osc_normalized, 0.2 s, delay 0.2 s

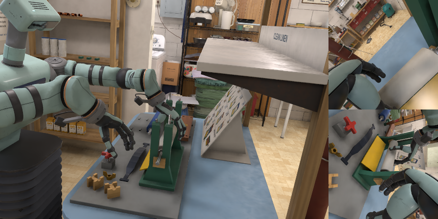R 549 -224 166, 47 -19 -86, 35 94 -1, 45, tips 13 10 104, 18 68 105, 3 68 105. L 643 6 128, 0 -4 -100, -100 1 0, 64, tips 13 -1 104, 18 -78 105, 3 -78 105. Base. Camera 745 -881 504, -13 94 -30, 98 16 8

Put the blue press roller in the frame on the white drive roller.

[0.000, 0.000, 0.000, 0.000, 0.000, 0.000, -0.12, 0.000, 0.000, 0.000, 0.000, 0.000, 0.000, 0.000, 0.000, 0.000, -0.194, 0.085, 0.084, 0.000, 0.000, 0.000, -0.60, 0.000, 0.000, 0.000, 0.000, 0.000, 0.000, 0.000, 0.000, 0.000, 0.000, 0.000, 0.000]
